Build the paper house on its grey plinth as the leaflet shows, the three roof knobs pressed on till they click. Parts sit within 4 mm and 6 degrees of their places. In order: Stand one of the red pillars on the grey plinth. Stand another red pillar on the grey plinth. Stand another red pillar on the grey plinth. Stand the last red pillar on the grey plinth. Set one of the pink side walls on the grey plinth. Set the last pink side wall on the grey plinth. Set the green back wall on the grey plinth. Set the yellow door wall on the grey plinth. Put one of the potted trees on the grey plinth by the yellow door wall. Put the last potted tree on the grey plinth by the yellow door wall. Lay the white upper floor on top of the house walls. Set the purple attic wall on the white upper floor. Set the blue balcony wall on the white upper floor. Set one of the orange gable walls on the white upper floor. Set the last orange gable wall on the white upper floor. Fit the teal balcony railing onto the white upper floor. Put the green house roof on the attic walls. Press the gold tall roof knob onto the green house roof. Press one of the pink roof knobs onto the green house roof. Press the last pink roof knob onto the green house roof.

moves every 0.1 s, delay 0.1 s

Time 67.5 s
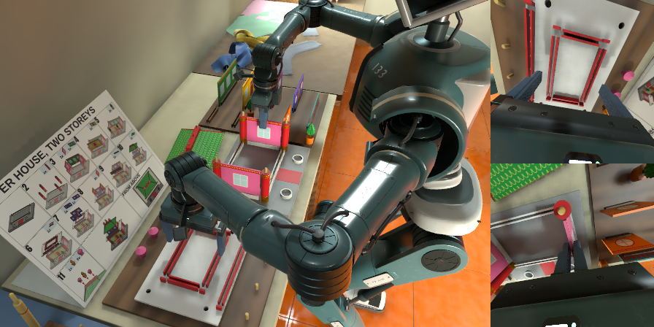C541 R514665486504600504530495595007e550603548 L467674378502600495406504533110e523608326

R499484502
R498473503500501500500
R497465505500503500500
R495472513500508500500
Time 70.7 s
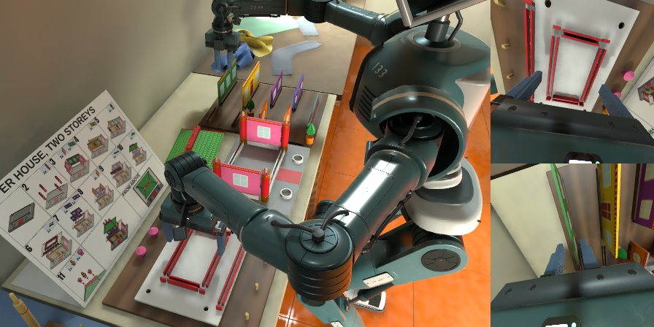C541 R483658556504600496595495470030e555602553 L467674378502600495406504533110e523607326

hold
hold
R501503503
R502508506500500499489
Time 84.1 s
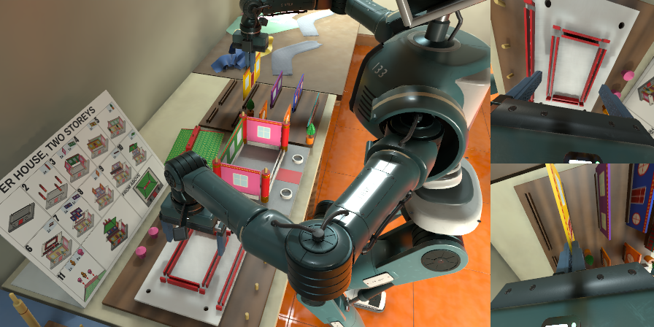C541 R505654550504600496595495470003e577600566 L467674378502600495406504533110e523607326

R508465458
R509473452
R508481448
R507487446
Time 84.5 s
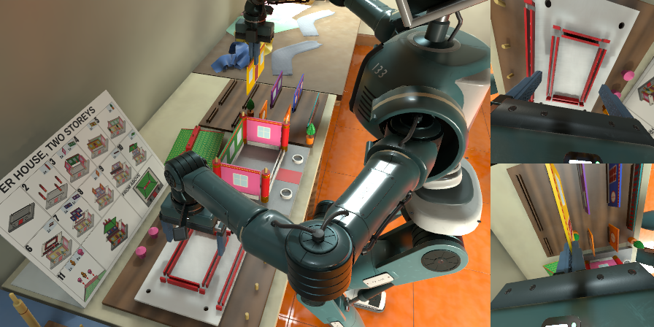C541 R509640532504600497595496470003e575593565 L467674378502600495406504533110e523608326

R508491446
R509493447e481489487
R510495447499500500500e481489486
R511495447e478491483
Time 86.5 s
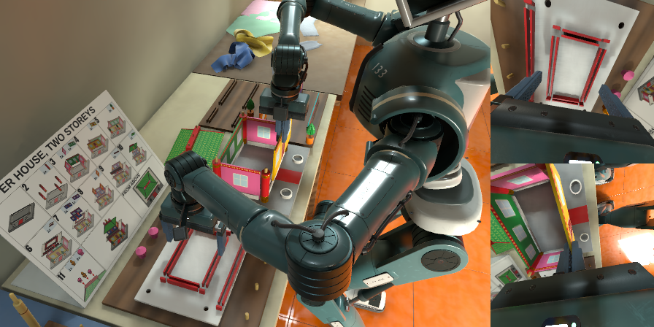C541 R524651443504600496595495470003e535585518 L467674378502600496406504533110e523607326

R502515501
R500510500
R500505501
R500502501
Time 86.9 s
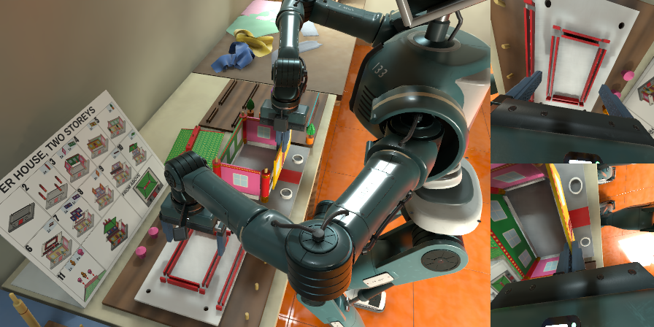C541 R524657443504600496595495470003e534588518 L467674378502600495406504533110e523607326

hold
hold
R498502501500500498500
R495504502499500497500
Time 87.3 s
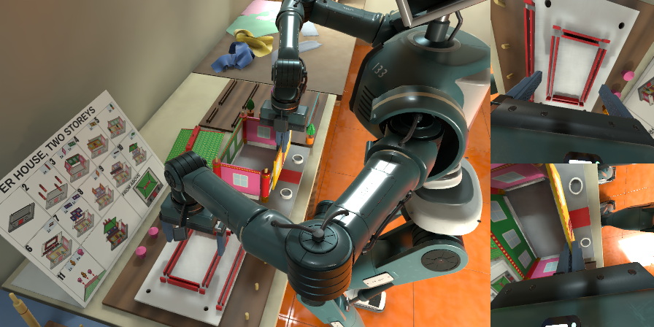C541 R524657443504600496595495470003e534589518 L467674378502600495406504533110e523607326

R490506504498500494500
R486507505497500493500
R488506505498500493500
R493505503499500496500
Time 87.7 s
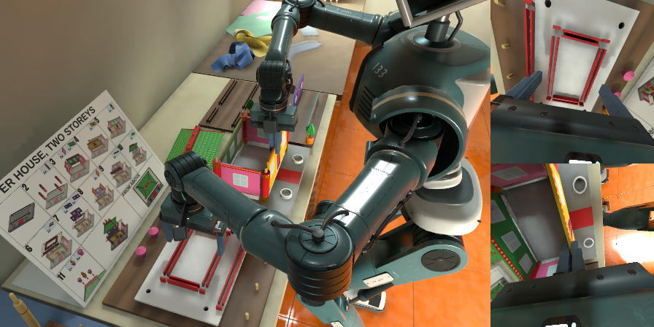C541 R520660445513599493594486471003e534593520 L467674378502600495406504533110e523607326

R497506501
R499507501
R499505501500500500500
R498503502
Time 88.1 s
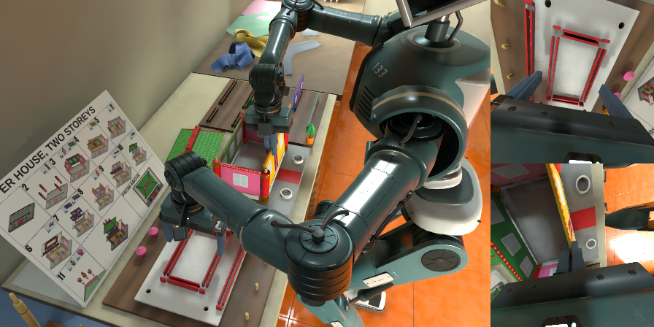C541 R519662446515599492594483471003e534595520 L467673378502600496406504533110e523607326

R496503502
R495503502
R495503503
R496502502
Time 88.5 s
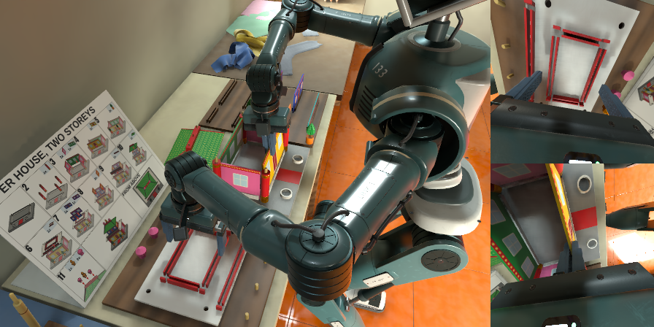C541 R518662446517598492594482471003e534596520 L467674378502600495406504533110e523607326

R499503501502500505500
R503504499503500508500
R506506499503500510500
R506506499503500509500
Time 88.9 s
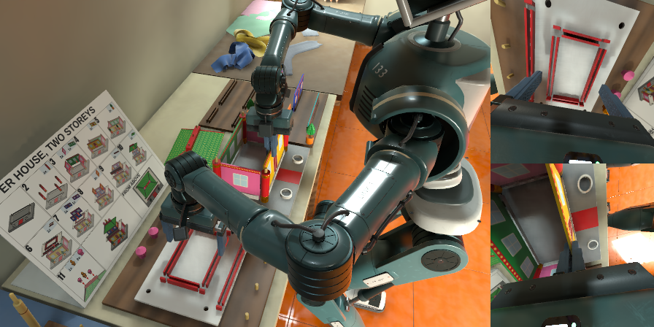C541 R519663446511599494595488470003e534595520 L467674378502600496406504533110e523607326

R504505499
R502504499501500502500
hold
hold
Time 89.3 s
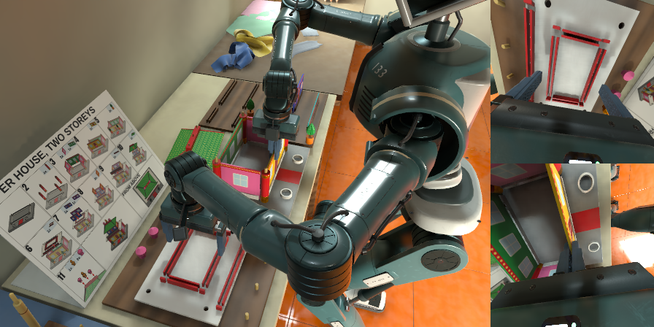C541 R520665445504600496595495470003e533594519 L467674378502600495406504533110e523607326

hold
hold
R501501500500500500515
R501501500500500500506
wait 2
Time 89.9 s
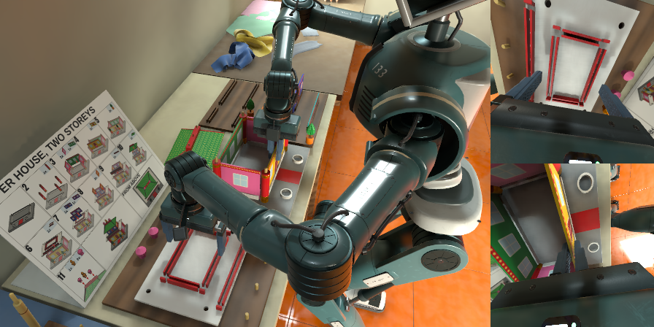C541 R521665445504600496595495470014e534594519 L467674378502600495406504533110e523607326

hold
hold
hold
hold
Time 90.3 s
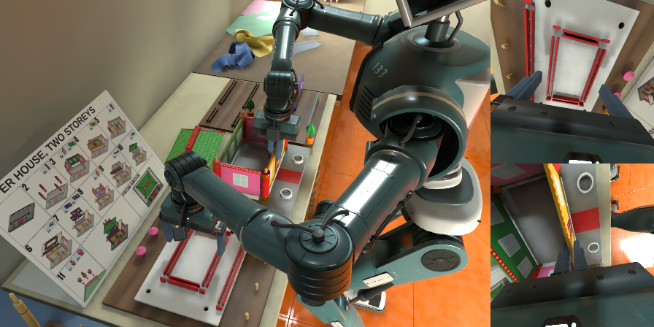C541 R521665445504600496595495470007e533594519 L467674378502600495406504533110e523607326

hold
hold
R500499500500500500523
R499493499
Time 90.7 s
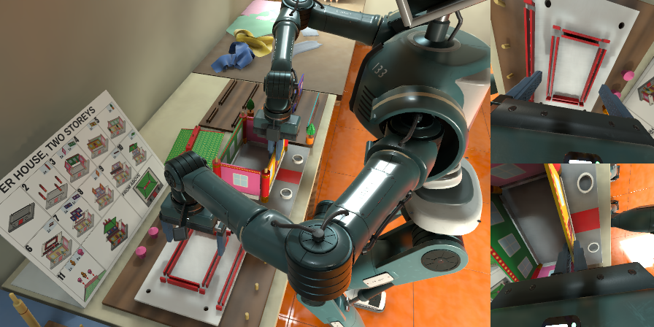C541 R521665445504600496595495470007e533594519 L467674378502600495406504533110e523607326

R499485499
R501473502
R505465507500499500523
R513468516500498500500
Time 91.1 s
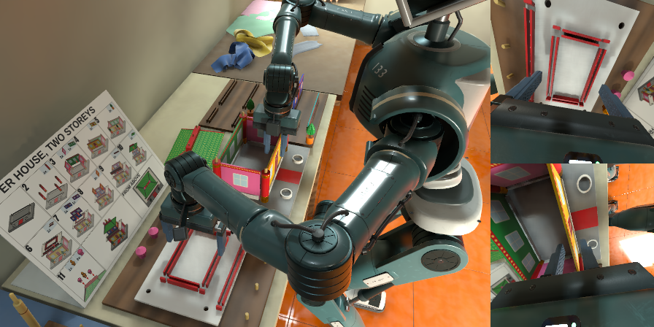C541 R521659445504600496595495470030e534590520 L467674378502600496406504533110e523607326

R521478526500497500500
R526492535500496500500
R529503540500495499500e523499540
R530508543500495499500e528501543
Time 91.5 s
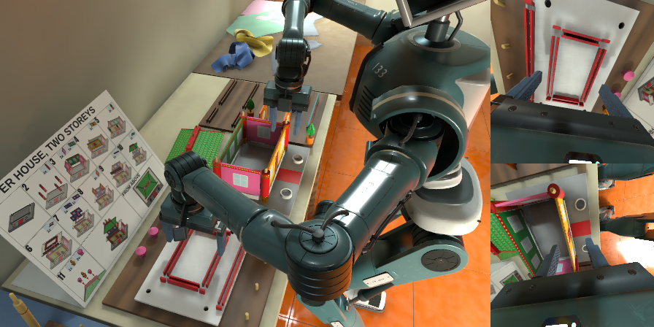C541 R528650455503600496596496474050e541585531 L467674378502600496406504533110e523607326

R530508544500495500500
R531509543501495500500
R532512542501495499500
R529518538500495499500
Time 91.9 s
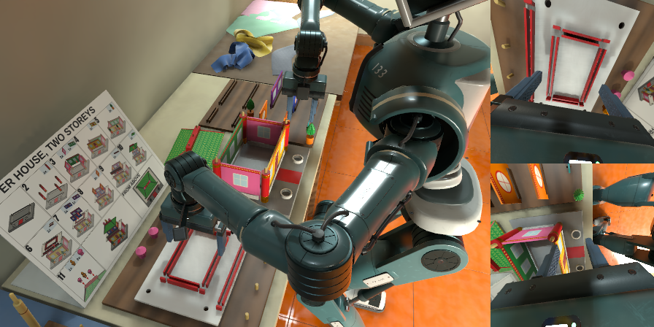C541 R541653474504600496598496481050e554587549 L467674378502600496406504533110e523608326

R524522532500496499500
R515521519
R506518507501499500500
R501513500
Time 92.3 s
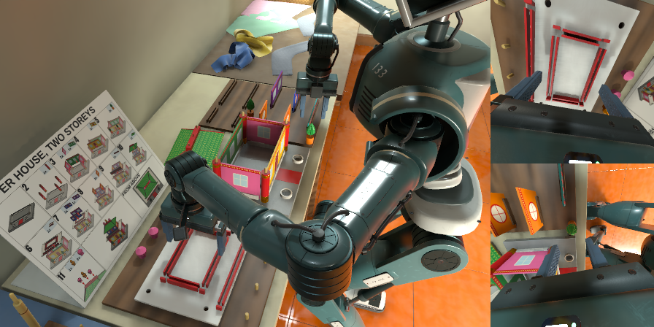C541 R551661487505600496599495487050e567594561 L467673378502600496406504533110e523608326

R500507499
R500503499
R500502499
hold
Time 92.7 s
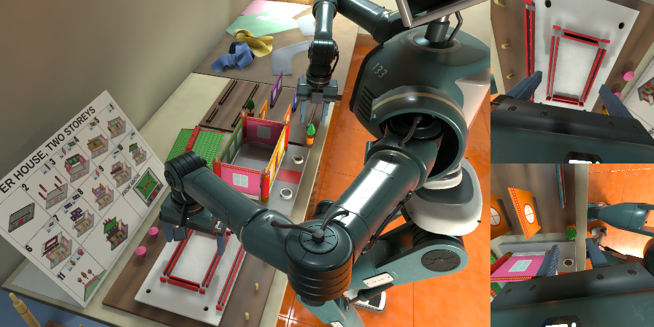C541 R552665487505600497599495487050e566596561 L467674378502600495406504533110e523608326

hold
hold
R501505505
R501511509500500500492e509504506
R501521508e505508504
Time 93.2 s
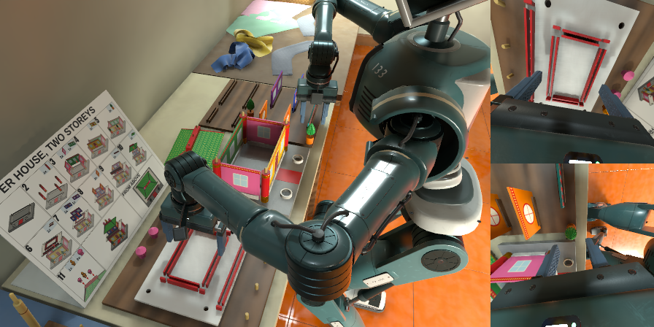C541 R552666487505600497599495487050e567596561 L467674378502600496406504533110e523608326

R500527505
R500526502
R500519500
R500510499
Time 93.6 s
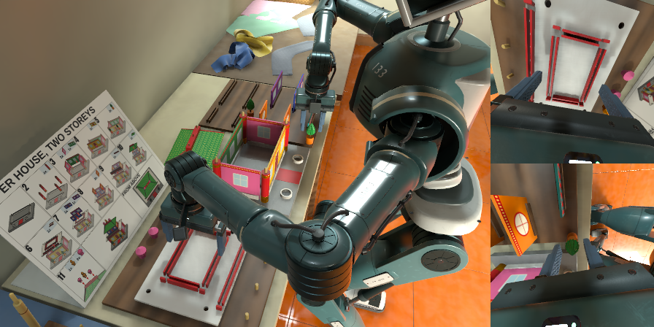C541 R552676490505600497599495487042e567601562 L467674378502600496406504533110e523607326

hold
R500500500
R500500500500500500460
R500500500500500500460
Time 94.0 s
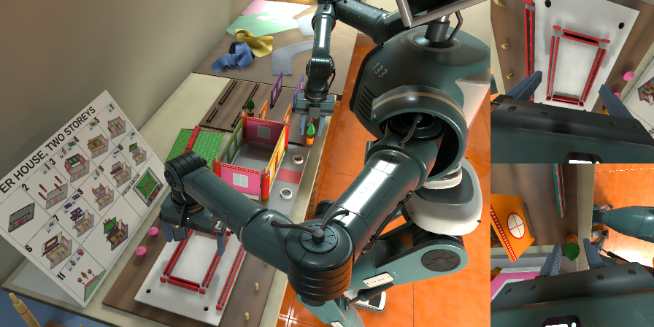C541 R552678490505600497599495487042e567603562 L467674378502600495406504533110e523607326

R500500500500500500461
hold
hold
hold
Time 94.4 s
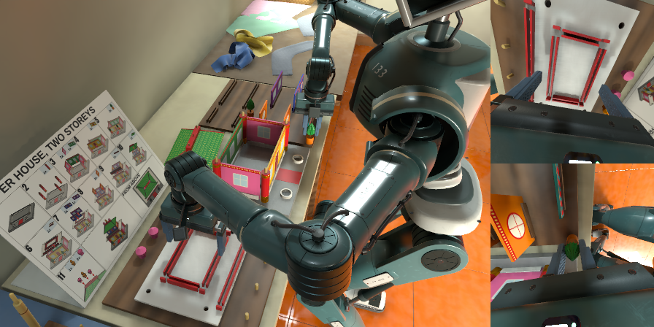C541 R552678490505600497599495487025e567603562 L467674378502600495406504533110e523607326

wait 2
R499493499500499500500
R498486497500497500500
R496483489500493500500
R493484481500488500500
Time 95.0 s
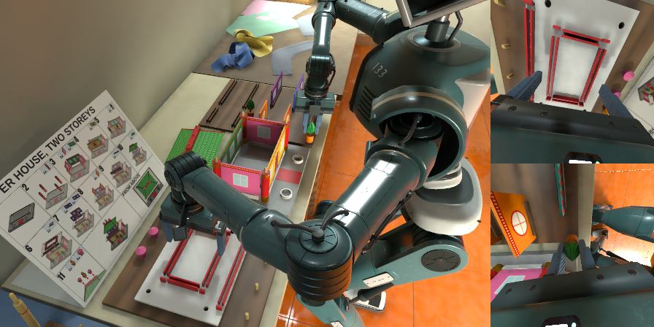C541 R552675489505600497599495489025e567601561 L467674378502600495406504533110e523607326

R490486474500484500500
R489487472500481500500
R488489472500480500500
R488491472500480500500e474492473
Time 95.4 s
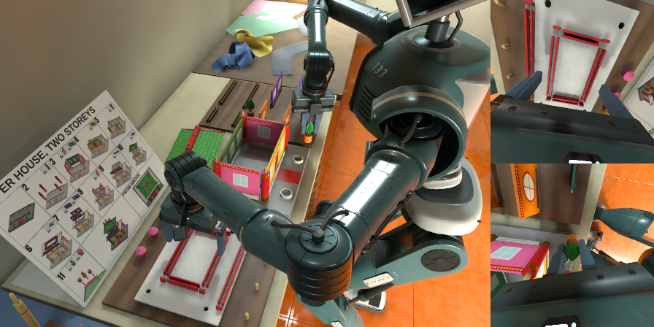C541 R548669480505600498599495511025e556598554 L467674378502600495406504533110e523607326

R488494471499481500500e476493472
R488495470499481500500
R489496471499481500500
R490496472500481500500
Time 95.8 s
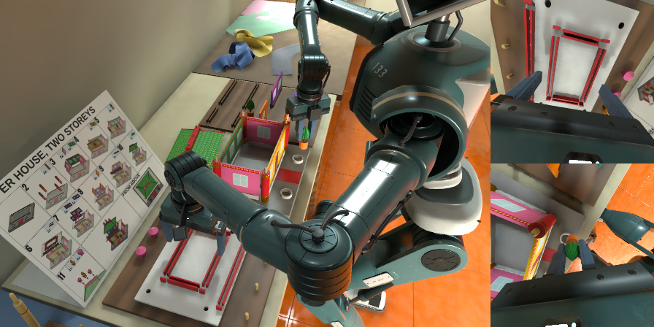C541 R543666469506600500592495538025e546595542 L467673378502600495406504533110e523607326

R490496471500480500500
R489495470500480500500
R489495470500481500500
R489496470499481501500
